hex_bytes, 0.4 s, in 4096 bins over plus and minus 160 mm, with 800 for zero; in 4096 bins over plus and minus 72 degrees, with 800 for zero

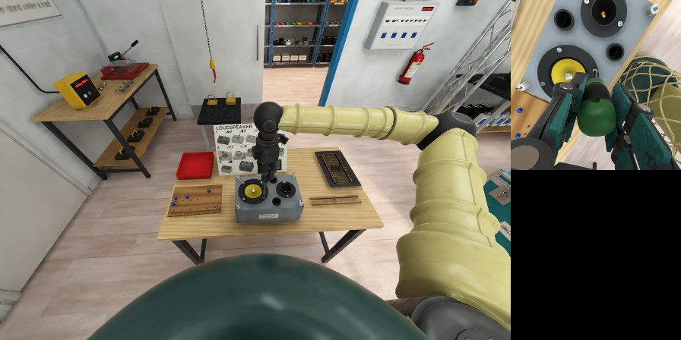R 40 488 426, 1 100 -1, 30 -1 -95, 30. Base. Head -5 48. Camera 804, 0 74 67, 100 0 0

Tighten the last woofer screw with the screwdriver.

7FE7FA7DA7FB802700FFF800800800800800
